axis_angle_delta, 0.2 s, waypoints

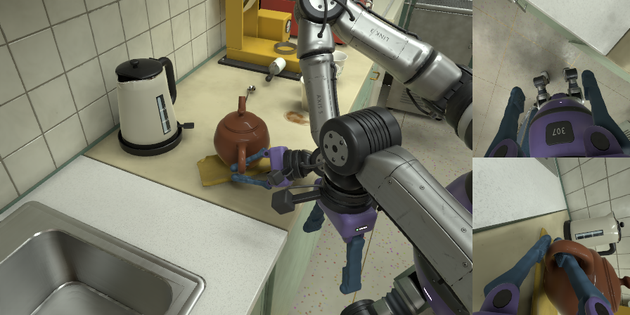R 483 -368 65, 80 -49 -35, -9 -66 74, 3. L 444 -41 163, 0 0 -100, 0 -100 0, 100. Camera 687 244 623, -25 -74 -62, -95 31 0

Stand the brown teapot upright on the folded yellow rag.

right position: 0.4 0.0 -0.2; rotation: -0.68 0.24 -0.70 2.9; gripper: 0.0
left position: -0.1 0.1 0.0
